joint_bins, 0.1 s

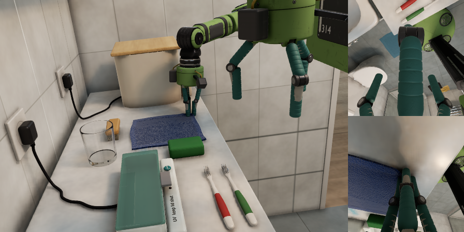R joints 39 70 -52 117 71 -81 88, 404 -302 853, 8 8 -99, -71 -70 -12, 10. L joints 97 60 -73 132 -72 104 -106, 339 211 1063, 0 0 -100, 0 -100 0, 102. Torso joints 729. Camera 515 627 1233, -6 -92 -38, -99 10 -9

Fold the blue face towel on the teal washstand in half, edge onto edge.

127 129 128 130 126 130 129 13 128 128 128 128 128 128 128 255 128
